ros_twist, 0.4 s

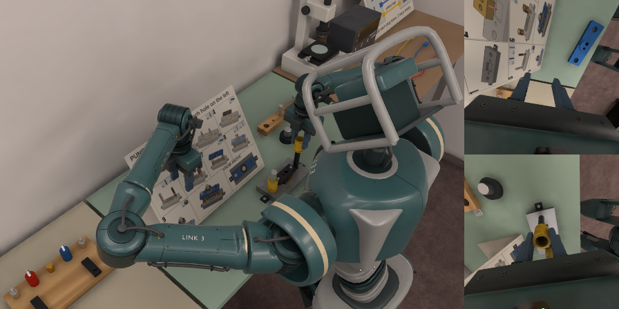R 342 -194 138, 0 1 -100, -100 -8 0, 30. L 397 219 232, 1 0 -100, -100 -8 -1, 44. Base. Camera -219 629 1066, 51 -49 -71, -68 -73 1

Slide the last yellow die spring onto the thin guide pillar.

right_twist: {linear: {x: 0.001, y: 0.001, z: -0.025}, angular: {x: 0.00, y: 0.00, z: 0.00}}
right_gripper: {position: 0.000}
left_twist: {linear: {x: 0.000, y: 0.000, z: 0.000}, angular: {x: 0.00, y: 0.00, z: 0.00}}
left_gripper: {position: 0.044}
cmd_vel: {linear: {x: 0.000, y: 0.000}, angular: {z: 0.000}}
